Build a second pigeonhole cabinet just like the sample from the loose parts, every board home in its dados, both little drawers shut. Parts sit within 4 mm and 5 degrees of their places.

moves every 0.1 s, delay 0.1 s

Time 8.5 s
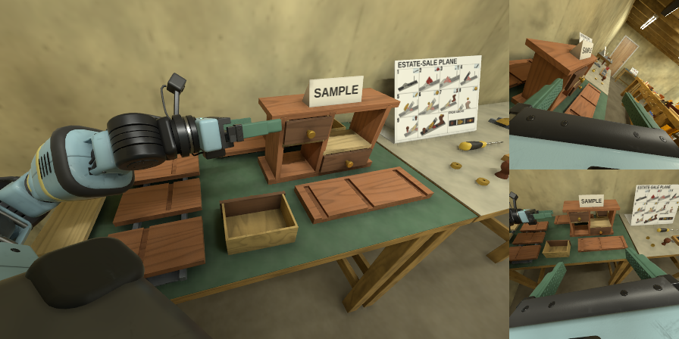C540 R569516256488549586594478525110e626542187 L502547337589508544544464418110e383574306 E532539

hold
R500498500 L500497500e499492501
R499492499e499493501 L500491500e494478500
R499484499e498486501 L500483499e492467500
R499477499501500499500e498480500 L499477499501500500500e493462499
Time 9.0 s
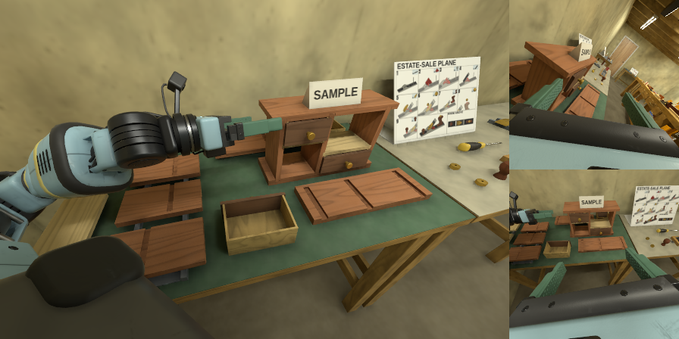C540 R569516257488549586594478526110e626544188 L502547338589508544544464418110e382572306 E532539

R500473499e497476501 L500472499e495463500
R500469499e497473501 L500469499e497463500
R500474499e497476497 L500474500500500500500e497468498
R499477499e497478495 L499476500e497471497
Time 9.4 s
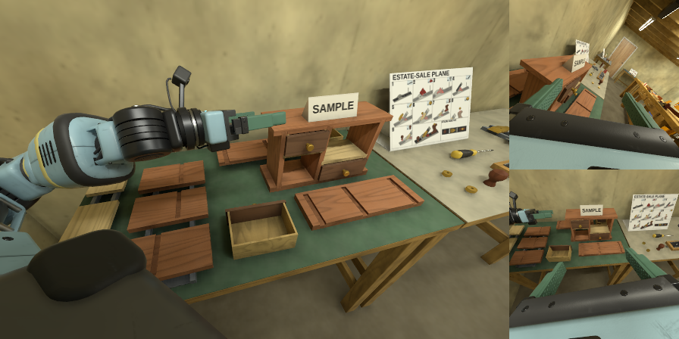C540 R571514259488548587594477525110e627544191 L504545341589507545544464418110e382567309 E532539

R499477499e497478494 L500477499500500499500e498473497
R499477500e496478494 L500477499e499473497
R500478500e496479493 L500478500e499473497
R501479500e496481492 L500480500e499474497
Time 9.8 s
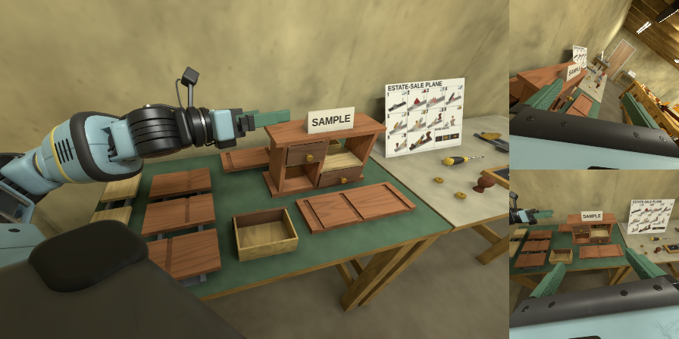C540 R573515263488548587594477525110e628545193 L506546345589506545544464418110e384566313 E532539

R501482501e495483492 L501482500500500501500e499476496
R501488502e495487488 L501489501e499478494
R502497503499500501500e496494489 L501499502499500501500e499485495
R502503503 L501505502
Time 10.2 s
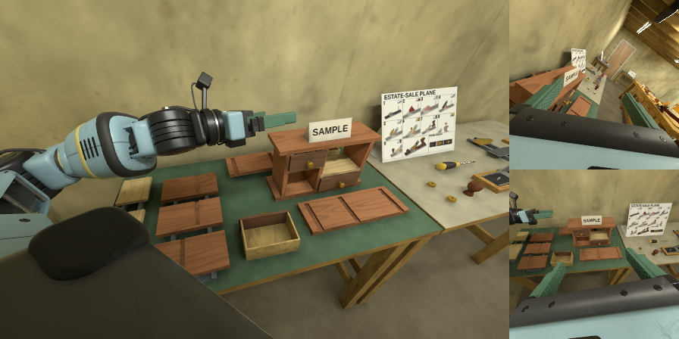C540 R578520270488548587594477525110e630549196 L510551352589507545544464417110e388567317 E532539

hold
L500498500500500500500
hold
hold
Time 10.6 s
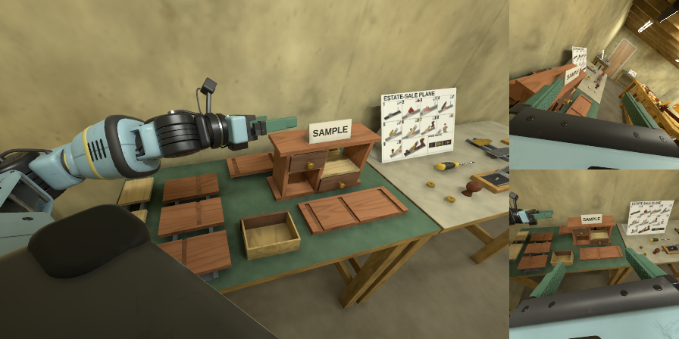C540 R578521271488549586594478526110e630550195 L511553352589508544544464418110e388566317 E532539

E510501
E535503
E568506
E599508
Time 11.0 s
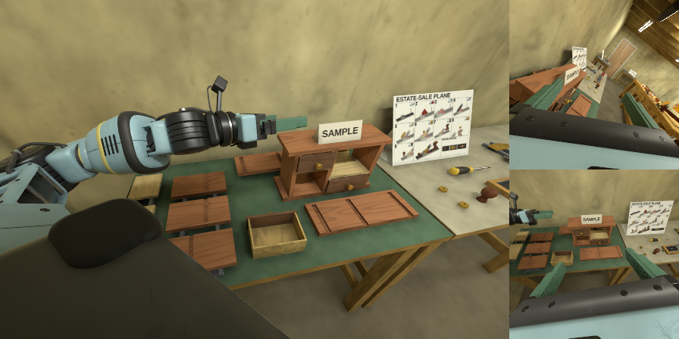C540 R581521265495549587596478518110e627549185 L520553351592508538538464415110e395566325 E537540

E618510
E619510
E601509
E568506
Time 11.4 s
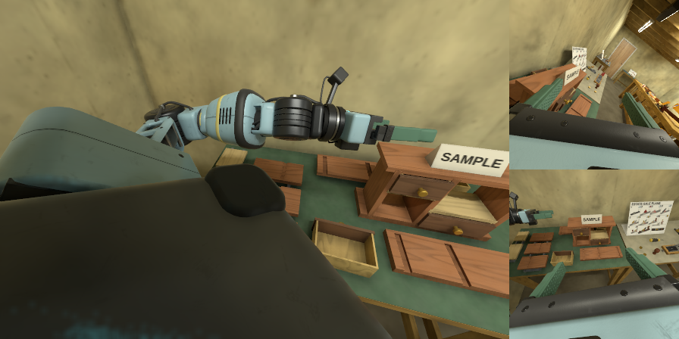C543 R589520222536549579593478472110e593548130 L576551326599508490494464407110e453565362 E564542

hold
hold
hold
R500500500
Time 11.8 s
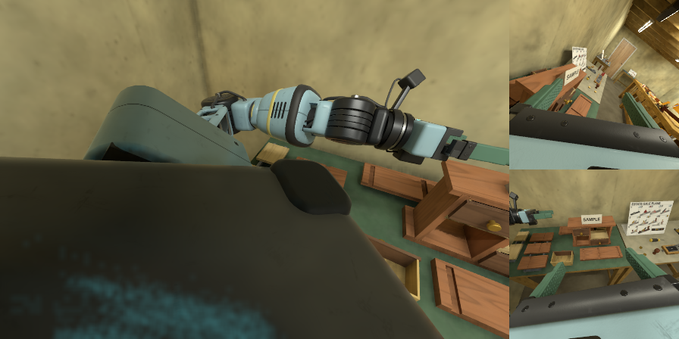C544 R587520206549549572587478456110e575548115 L592551311596508473478464409110e477564368 E574543

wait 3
E489504
E463512
E428523
E397533
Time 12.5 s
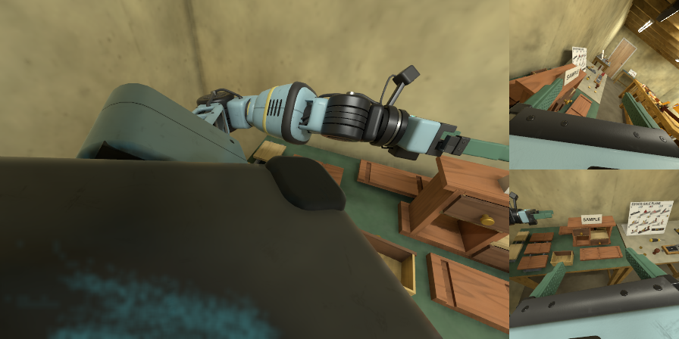C545 R588519210546549574589478460110e580548119 L588551316597508478482464409110e470564367 E572544

E377539
E374540
E388536
E418527
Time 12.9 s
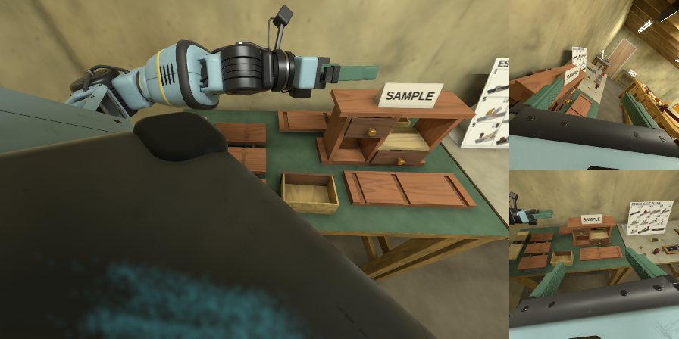C553 R586516256506549587597478505110e621544171 L537547349597508525526464411110e409561340 E544553

hold
hold
hold
hold
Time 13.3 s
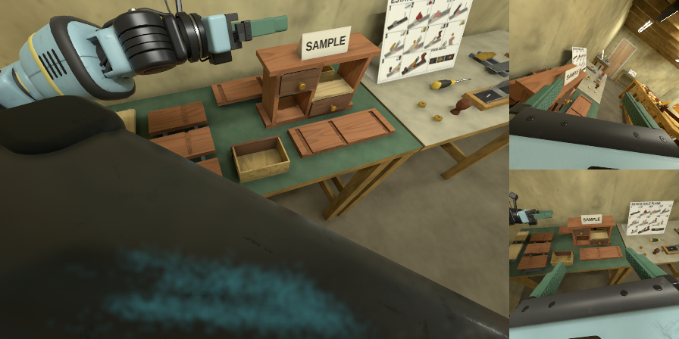C559 R575514280482549585592478532110e632542208 L502545357586508551550464421110e382559313 E528558

hold
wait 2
L491508505504499502496
L481518510509497505491
L473527514513496508500
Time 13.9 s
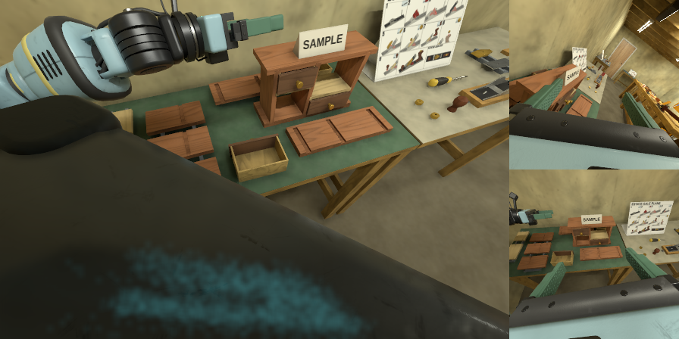C559 R574514281481549585592478533110e632542209 L500547357585508552551466421110e380558311 E528558

L469532516515495510485
L471532513515496510500
L474530509514497511500
L477528507513498511495
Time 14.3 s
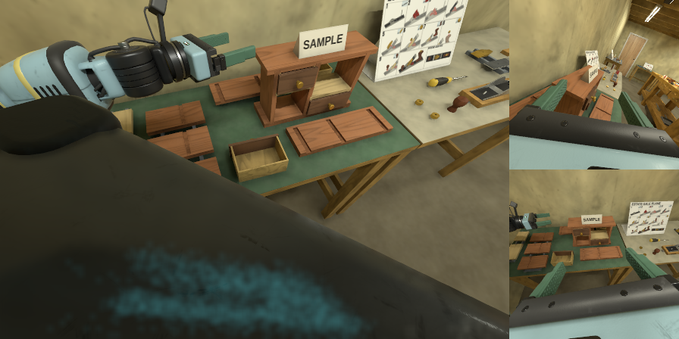C559 R574514281481549585592478533110e632542209 L488559363581507558559490420095e372554302 E528558

L479526503512499510500
L483524498510500510500
L485523495510501510500
Re500500501 L485522495511502510495e499479498
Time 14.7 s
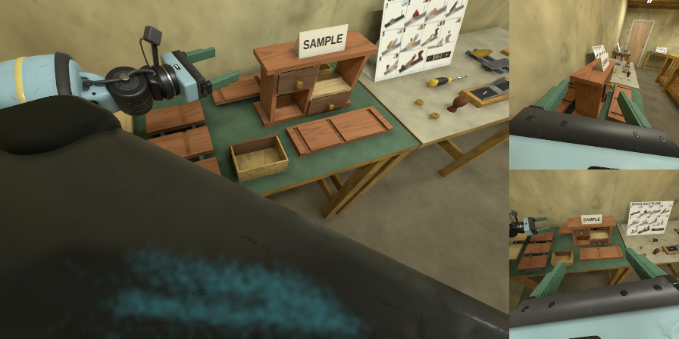C559 R574514281481549585592478533110e632542209 L479571364579510561559514421090e368546299 E528558

L482525490512503511500
L477527484514505512500
L473529478515507513497
L469528473517508513500
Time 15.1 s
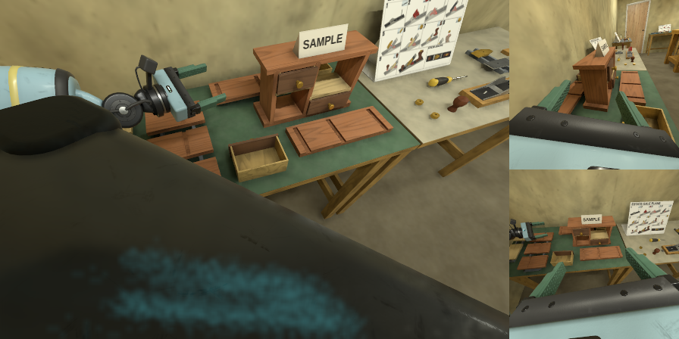C559 R574514281481549585592478533110e632542209 L470581360580512559552537423085e368535297 E528558

L466526469518508513496
L462522466518508512500
L461518466518508511497
L460515466518508511500
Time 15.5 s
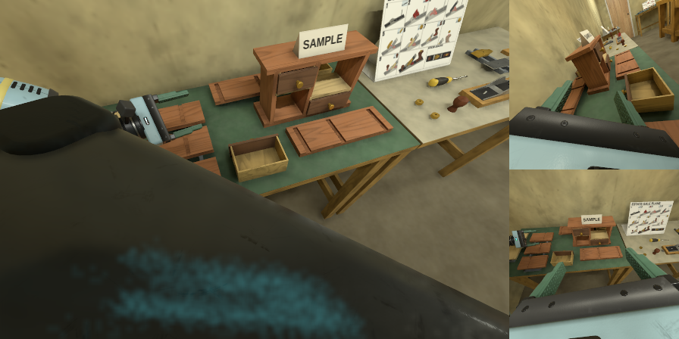C559 R574514281481549585592478533110e632542209 L455592346584513552533564431078e369523296 E528558

L459513466518507511497
L459512465518507511500
L460513464519508510500
L464516463520508510500
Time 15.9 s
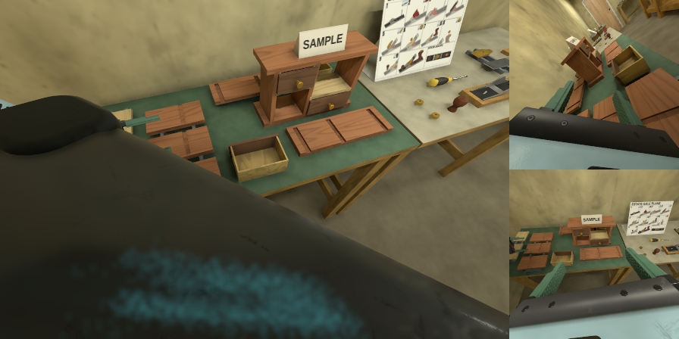C559 R574514281481549585592478533110e632542209 L437598331588514546514584448072e371516295 E528558

L468522463521509511500
L474529464522510511500
L482533467522510509500
L490531474518508507500
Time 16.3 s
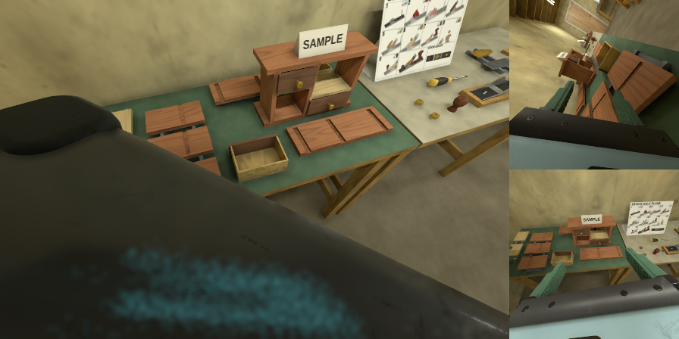C559 R574514281481549585592478533110e632542209 L423606315591516538494597475072e369521295 E528558

L496523483513506505500
L499511493
hold
hold
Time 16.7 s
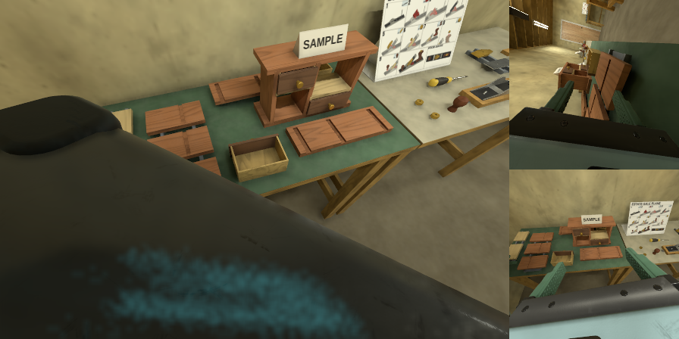C559 R574514281481549585592478533110e632542209 L420616307593515533486599495072e367531294 E528558

hold
hold
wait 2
L503509501
L507516502500500501500
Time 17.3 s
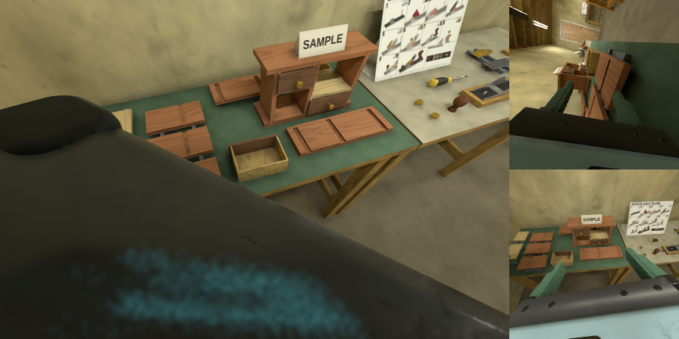C559 R574514281481549585592478533110e632542209 L421616307593516533485599495072e367531294 E528558

L511517503
L512513504
L513508505
L514504505
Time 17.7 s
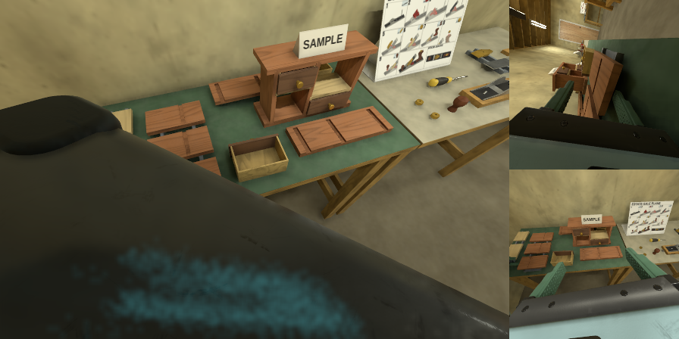C559 R574514281481549585592478533110e632542209 L425623308593516532485599495072e366537294 E528558

L512502504
L510500503
L509500503
L508500503
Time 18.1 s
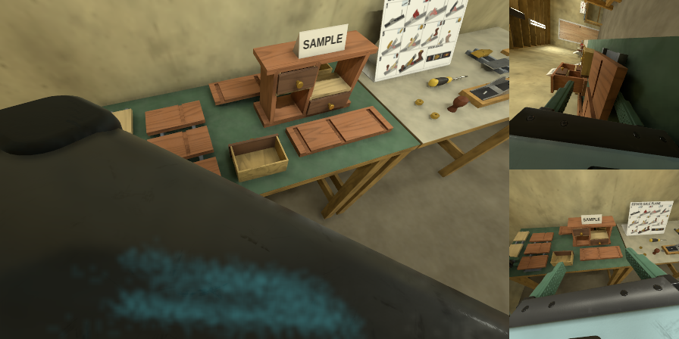C559 R574514281481549585592478533110e632542209 L430623310593516533485599495072e366539294 E528558

L505500502
hold
hold
L500500500500501500460
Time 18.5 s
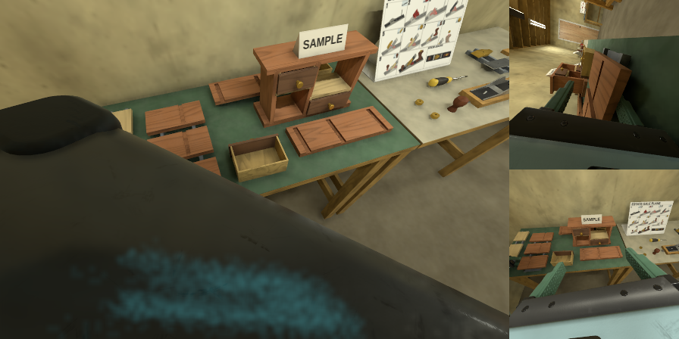C559 R574514281481549585592478533110e632542209 L432623311593516533485599495072e366539294 E528558

L500500500500501500460
L500500500500500500460
L500500500500500500460
L500500499500500500460
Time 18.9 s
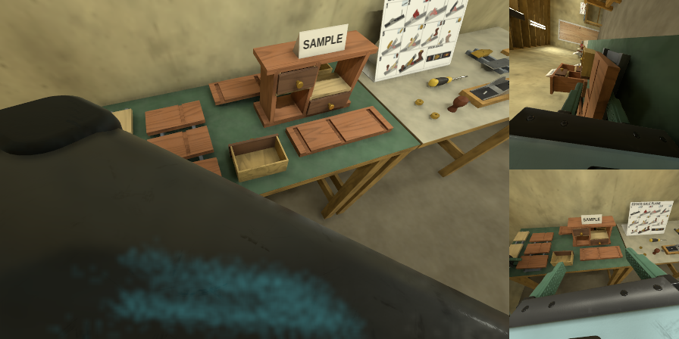C559 R574514281481549585592478533110e632542209 L432624311593516532485599495033e366539294 E528558

hold
hold
hold
L500497500500500500500
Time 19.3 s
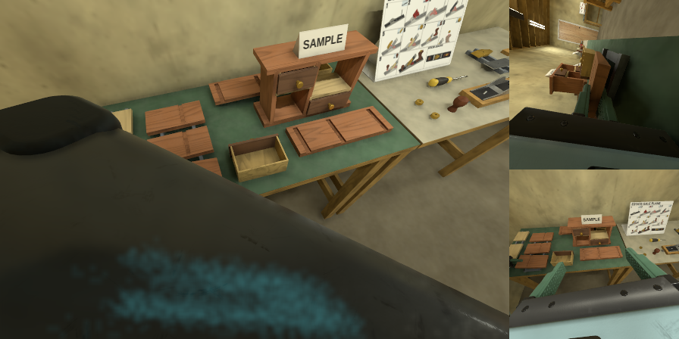C559 R574514281481549585592478533110e632542209 L432624311593517532484599495016e366539294 E528558

L498488500
L496477499
L496473498
L497476498
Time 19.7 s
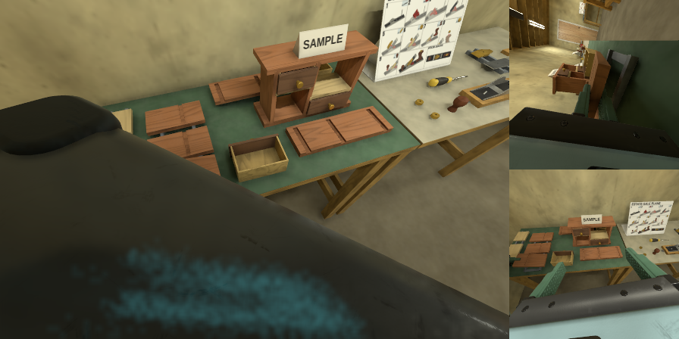C559 R574514281481549585592478533110e632542209 L431617310593518532483598494016e366534294 E528558

L498485499
hold
hold
hold
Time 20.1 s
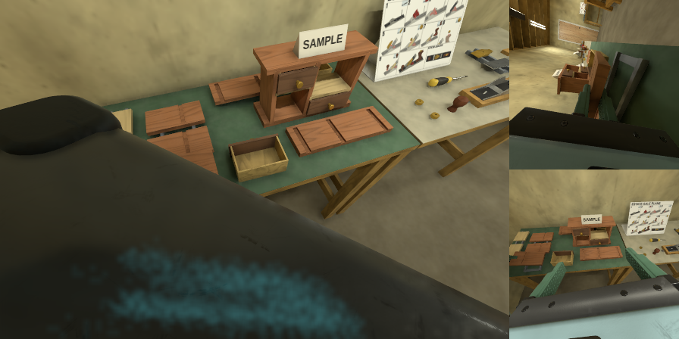C559 R574514281481549585592478533110e632542209 L430612310593517532484598494016e367527294 E528558

hold
L511496507497498496500
L522491515494497493500
L534487521491496491500
L541485525488495489500
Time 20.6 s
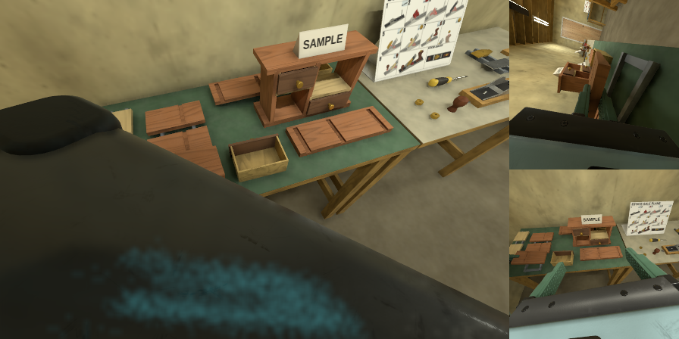C559 R574514281481549585592478533110e632542209 L435611313593514534488599489016e367528295 E528558

L545485527486495488500
L545486527486495488500
L545487526485495489500
L545489525485496489500
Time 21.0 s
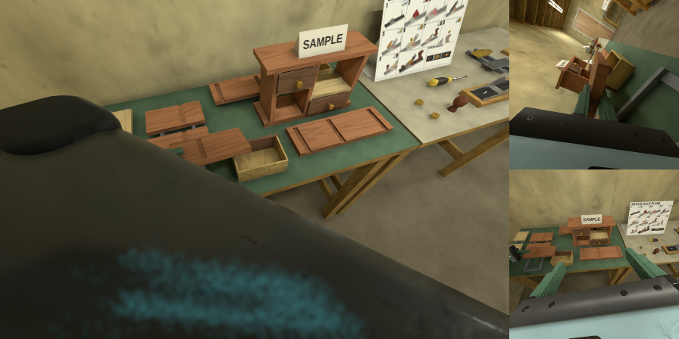C559 R574514281481549585592478533110e632542209 L453605325592507539505595470016e366534295 E528558

L546490524485496489500
L545492523484496490500
L543494521483496491500
L542495520483497492500
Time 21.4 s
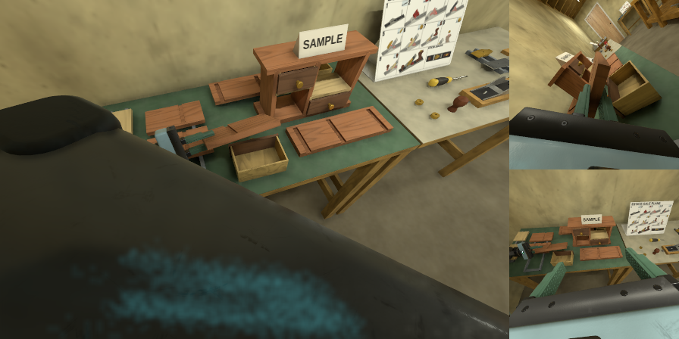C559 R574514281481549585592478533110e632542209 L473601335590503544521584450016e367549296 E528558

L541496517483497493500
L540496515483496493500
L539496512483496494500
L537496509482497494500
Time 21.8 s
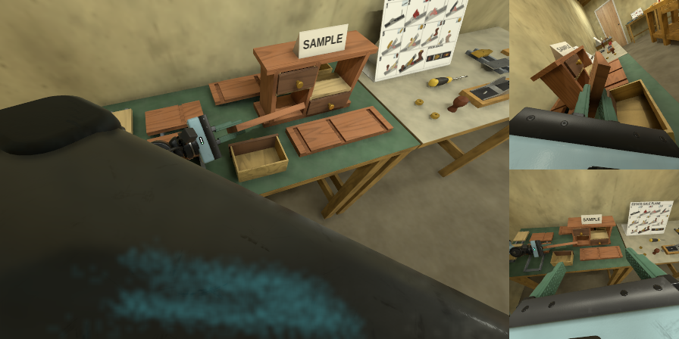C559 R574514281481549585592478533110e632542209 L491600343588506548533565432016e374567300 E528558

L534496506482497495500
L532495505483497496500
L529494502483497497500
L526494501482496497500
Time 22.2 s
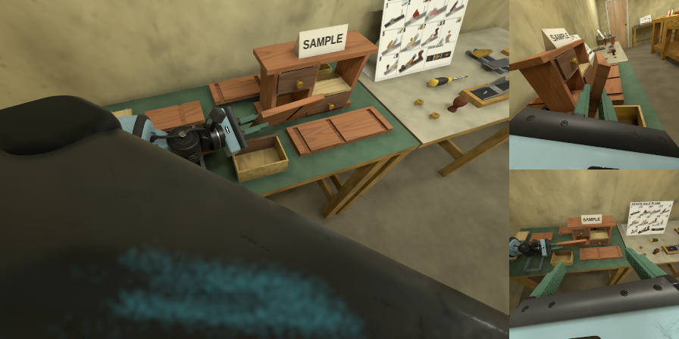C559 R574514281481549585592478533110e632542209 L506598347586513550541542419016e384575308 E528558

L524493499482495498500
L522493498482495498500
L520493497482495498500
L517493497483495499500
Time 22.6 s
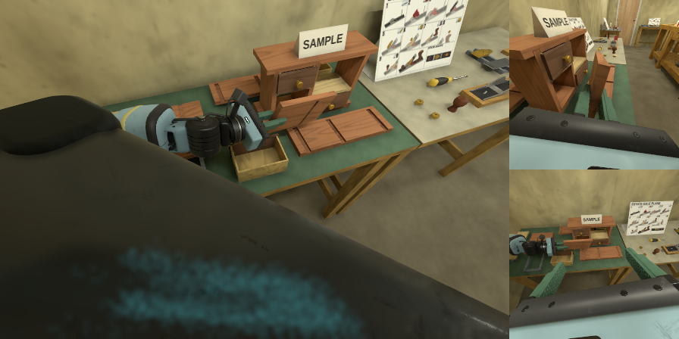C559 R574514281481549585592478533110e632542209 L516596347582525551548518414016e394576316 E528558

L515492497483494499500
L514492497483493499500
L512492496483493499500
L510492497484493500500
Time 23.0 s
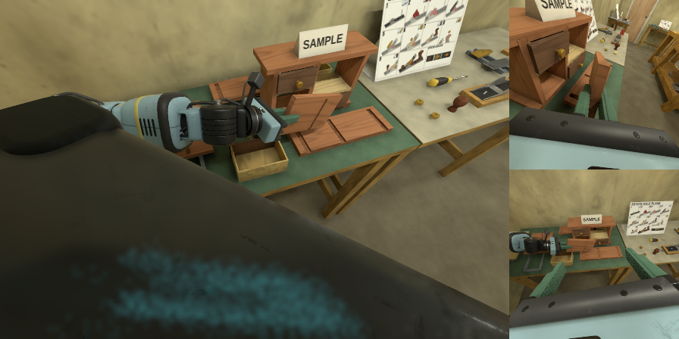C559 R574514281481549585592478533110e632542209 L523593346578538550556495417016e404575322 E528558

L508492497484492500500
L507492498484492500500
L506492498484492501500
L505492498484492501500
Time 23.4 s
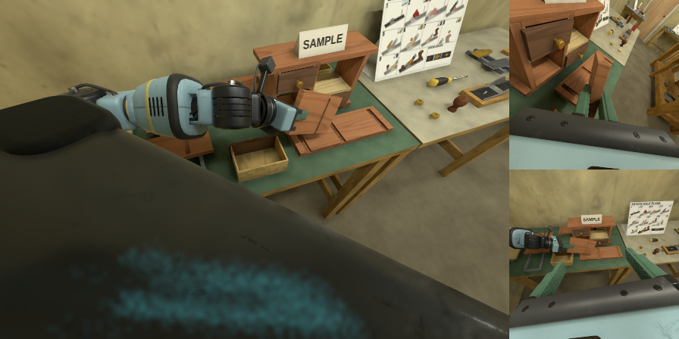C559 R574514281481549585592478533110e632542209 L527590344571551548565476428016e412573326 E528558

L503492498484491501500
L501493499485491501500
L501492499485491502500
L500492500485490502500
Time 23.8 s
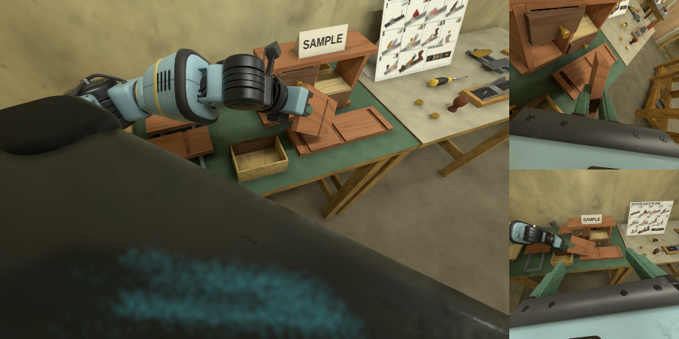C559 R574514281481549585592478533110e632542209 L528587344564564543575462445016e419571330 E528558

L499492501485490502500
L498493501485490502500
L497491501485490502500
L496491501485490503500
